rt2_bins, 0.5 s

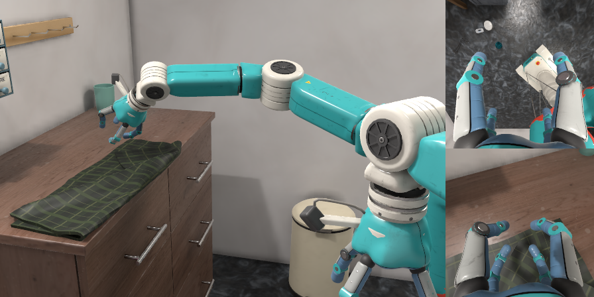R 456 -870 876, 28 -67 -69, -84 18 -52, 50, tips 0 -31 123, 32 0 123, 0 32 123, -31 0 123. L 418 -27 887, 0 0 -100, 0 -100 0, 126, tips 0 73 123, 73 0 123, 0 -73 123, -73 0 123. Camera 807 260 1249, -48 -80 -35, -86 51 0

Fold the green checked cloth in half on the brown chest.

0 126 124 102 128 128 133 154 128 128 128 128 128 128 128 128 128 128 128 128 128 128 128 128 128 128 0 128 128 128 128 128 128 128 128 128 128 128 128
